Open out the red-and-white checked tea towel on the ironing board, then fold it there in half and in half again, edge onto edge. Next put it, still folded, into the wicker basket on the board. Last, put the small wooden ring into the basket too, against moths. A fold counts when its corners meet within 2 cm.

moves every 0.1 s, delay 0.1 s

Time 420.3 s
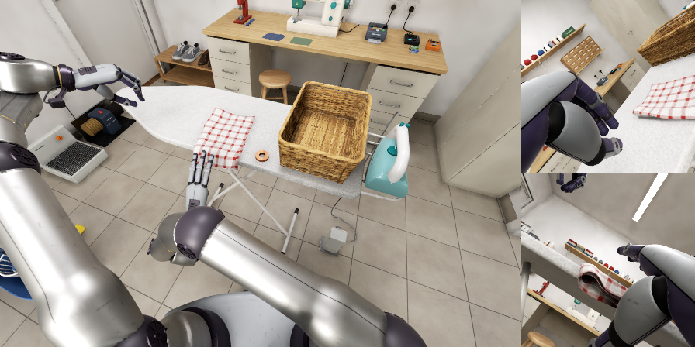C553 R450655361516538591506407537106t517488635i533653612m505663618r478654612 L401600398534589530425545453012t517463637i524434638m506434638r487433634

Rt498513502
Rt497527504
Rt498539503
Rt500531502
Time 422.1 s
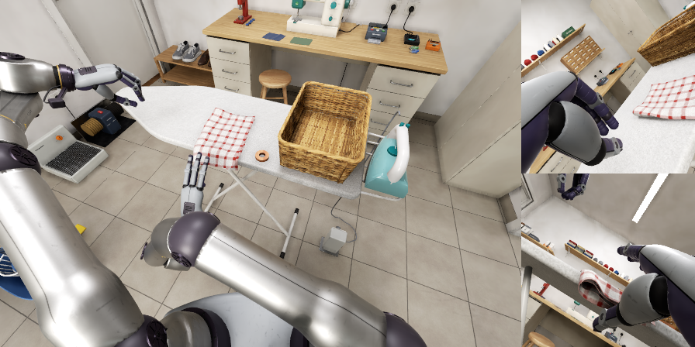C553 R446653356515538591506407537106t514532640i533653612m506663618r478654612 L401600398534589530425545453012t517463637i524434638m505434638r487433634

hold
hold
Rt502498500r500500501
Rt502489501i499492508m500490508r501492508
Rt502476500i498481516m500474515r502478516
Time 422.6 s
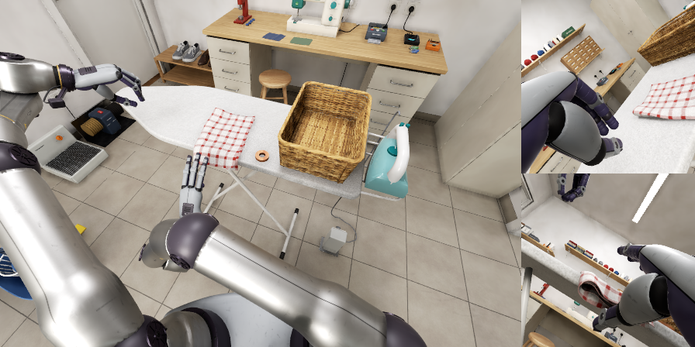C553 R447653356516538591506407537106t515529640i532651614m505660620r479652615 L401600398534589530425545453012t517463637i524434638m505434638r487433634

Rt498460496i497470521m500461517r503471516
Rt501467495m500471510r502478511
Rt501481496m500484505r501486506
Rt501492498i499490504m500490501r501490503
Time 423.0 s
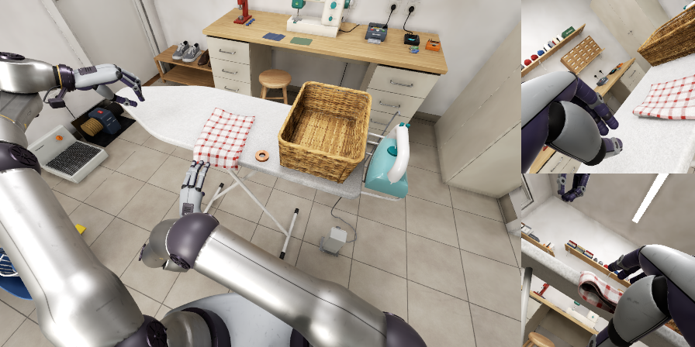C553 R447653356516538591506407537106t516491637i529622635m505623637r482623632 L401600398534589530425545453012t517463637i524434638m506434638r487433634

Rt500497499
hold
Rt502507501i501512495m500511498r499512496
Rt503516502i501511495m500518495r498517493
